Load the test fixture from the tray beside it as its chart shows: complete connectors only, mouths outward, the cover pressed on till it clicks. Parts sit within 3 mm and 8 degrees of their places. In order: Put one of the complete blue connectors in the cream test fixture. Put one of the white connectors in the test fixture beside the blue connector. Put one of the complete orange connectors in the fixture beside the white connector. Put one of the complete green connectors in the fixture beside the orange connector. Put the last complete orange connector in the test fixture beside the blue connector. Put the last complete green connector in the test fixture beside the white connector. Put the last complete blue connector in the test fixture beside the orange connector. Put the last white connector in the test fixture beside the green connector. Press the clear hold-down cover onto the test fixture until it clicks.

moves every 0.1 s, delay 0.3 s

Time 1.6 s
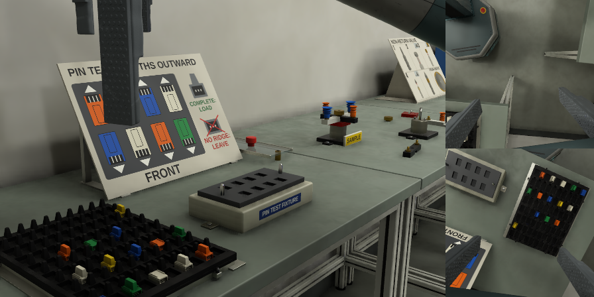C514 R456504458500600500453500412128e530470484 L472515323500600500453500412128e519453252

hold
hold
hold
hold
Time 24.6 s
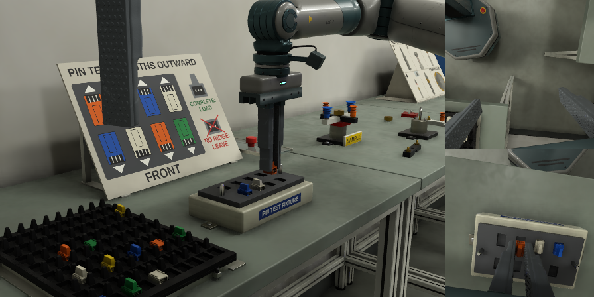C514 R520567485500600500434500425014e586496538 L472516322500600500453500412128e519454251

R501514499
R501514500
R501511500500500500500
R501507500
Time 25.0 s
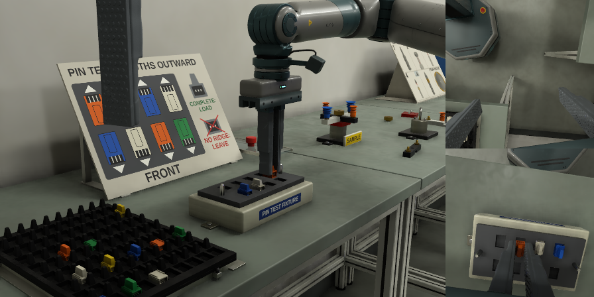C514 R520569485500600500433500426014e585497538 L472516322500600500453500412128e519454251

hold
R501501500
R501500500
hold
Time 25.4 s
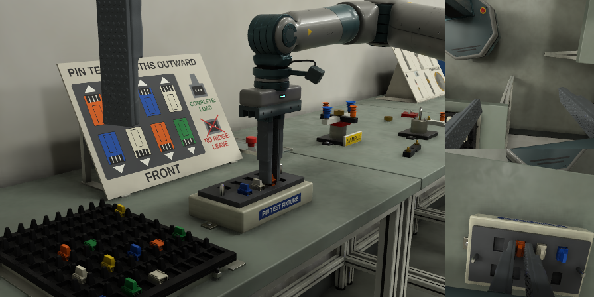C514 R520573485500600499433500426014e585500539 L472516322500600500453500412128e519454251

hold
R501500500500500500514
R501499500500500500509
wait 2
R501495500
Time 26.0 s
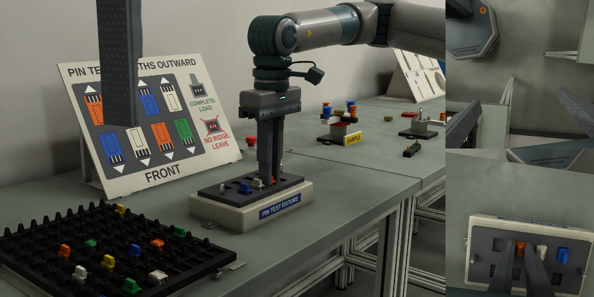C514 R520574485500600499433500426024e585500539 L472516322500600500453500412128e519454251

R501487500
R497478494
R489471485
R477471470e463480483
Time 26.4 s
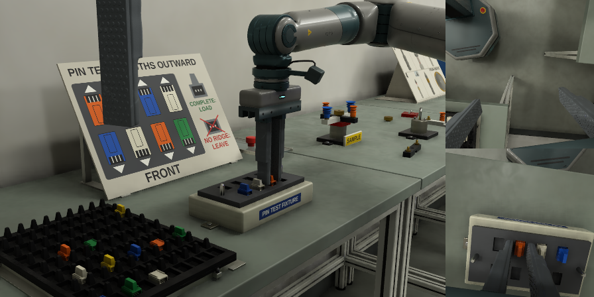C514 R520573485500600499433500426023e585500539 L472516322500600500453500412128e519454251

R464478456e446480474
R456486446e435485466
R452494442e432491460
R452501441e434496456
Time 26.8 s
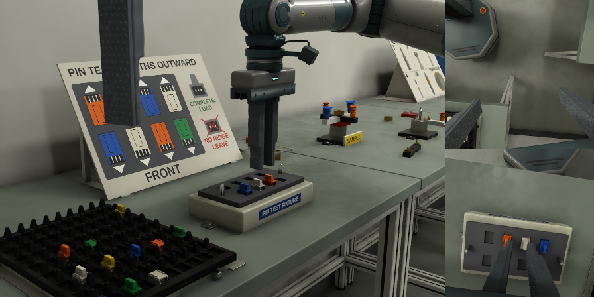C514 R514563478500600499433500426023e580495536 L472515322500600500453500412128e519454251

R453507441
R456515445500500501500
R460524451
R469529463
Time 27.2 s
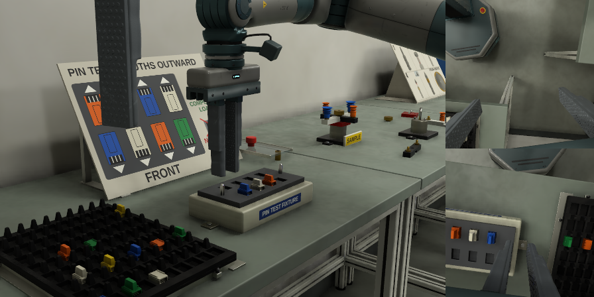C514 R494562455501600500433501426023e550490518 L472516322500600500453500412128e519454251

R481528477
R492521490
R499511498
hold
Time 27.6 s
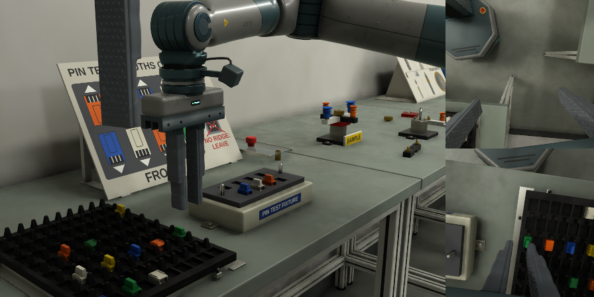C514 R483570441501600500433501426023e537494507 L472516322500600500453500412128e519454251

R501501501500499501500
hold
hold
R501501500
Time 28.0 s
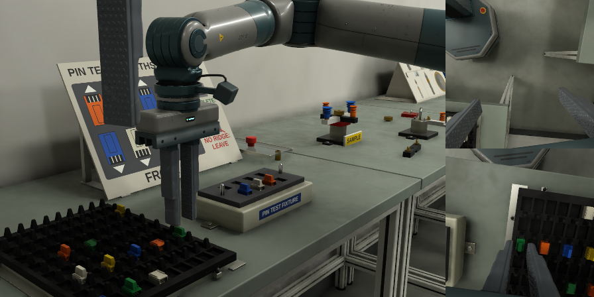C514 R481574439500600500433500426023e535498505 L472515322500600500453500412128e519454251

R500504500
R500508500
R500510501
R501511501
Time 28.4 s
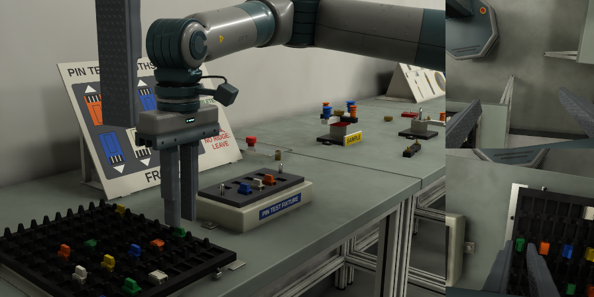C514 R481575439500600500434500425023e535498505 L472516322500600500453500412128e519454251

R501510501
R502508500
R501505500
R501503500
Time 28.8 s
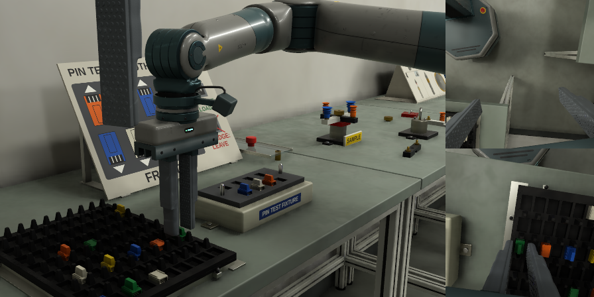C514 R481579439500600500434500425023e534500505 L472516322500600500453500412128e519454251

hold
hold
R501499500500500500485
hold
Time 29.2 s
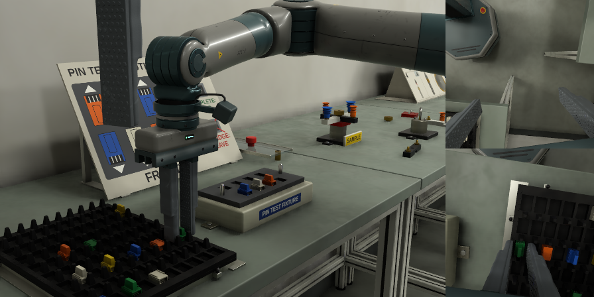C514 R481581439500600500434500425023e534502505 L472516322500600500453500412128e519454251

hold
hold
R502499501500500500494
hold
hold
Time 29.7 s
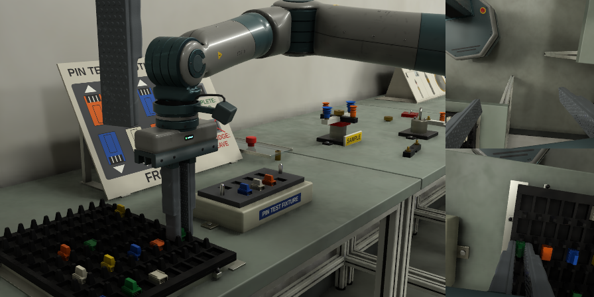C514 R481581439500600500434500425014e534502504 L472516322500600500453500412128e519454251

hold
R501499500
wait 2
R501491500e501492500
R502482501
R506469505
R512461512
R523459527
R535464541
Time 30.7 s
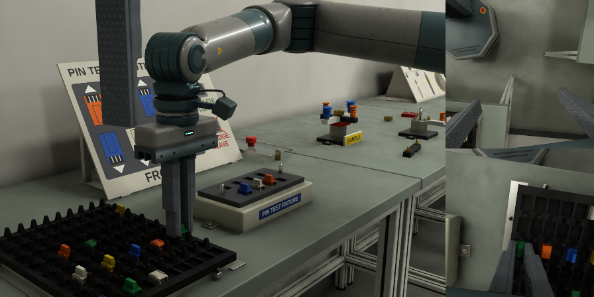C514 R481579439500600500434500425014e534499504 L472516322500600500453500412128e519454251

R544472551
R548480555e556491544
R550488556e560494542
R550493556
